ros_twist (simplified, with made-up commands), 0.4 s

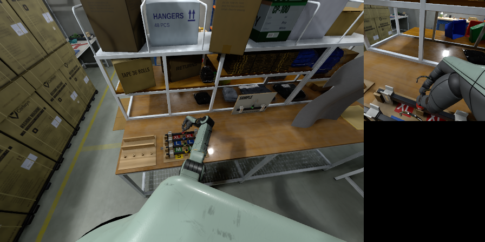R 269 -654 122, 44 25 -86, 48 -87 0, 0, tips 20 42 148, 22 65 150, 8 54 76, -14 52 67. Base. Head -69 49. Camera 58 -73 911, 24 -61 -75, -93 -36 0

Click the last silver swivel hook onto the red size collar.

twist: {linear: {x: 0.000, y: 0.002, z: -0.003}, angular: {x: 0.00, y: 0.00, z: 0.00}}
gripper: {position: 0.000}
thumb: {thumb_x: 0.000, thumb_y: 0.000, thumb_z: 0.000}
index: {index_x: 0.000, index_y: 0.000, index_z: 0.000}
middle: {middle_x: 0.000, middle_y: 0.000, middle_z: 0.000}
ring: {ring_x: 0.000, ring_y: 0.000, ring_z: 0.000}
cmd_vel: {linear: {x: 0.000, y: 0.000}, angular: {z: 0.000}}
head: {pan: 0.00, tilt: 0.00}
